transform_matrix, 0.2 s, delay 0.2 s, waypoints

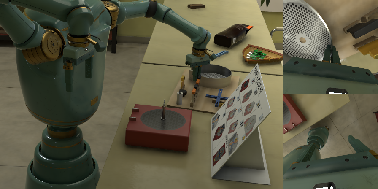R 280 -337 310, 0 0 -100, 0 -100 0, 110. L 432 504 37, 0 0 -100, -60 -80 1, 4. Base. Camera 958 -1521 897, -33 84 -42, 92 39 5
right matrix: 1.000 0.001 -0.002 0.280 0.001 -1.000 0.001 -0.337 -0.002 -0.001 -1.000 0.310; gripper: 0.110
left matrix: 0.799 -0.601 -0.004 0.432 -0.601 -0.799 -0.004 0.504 -0.001 0.005 -1.000 0.037; gripper: 0.004
base: 0.000 0.000 0.000

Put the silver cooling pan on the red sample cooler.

right matrix: 1.000 0.001 -0.001 0.280 0.001 -1.000 0.001 -0.338 -0.001 -0.001 -1.000 0.310
left matrix: 0.796 -0.605 -0.002 0.432 -0.605 -0.796 -0.006 0.504 0.002 0.006 -1.000 0.077; gripper: 0.000
base: 0.000 0.000 -0.001
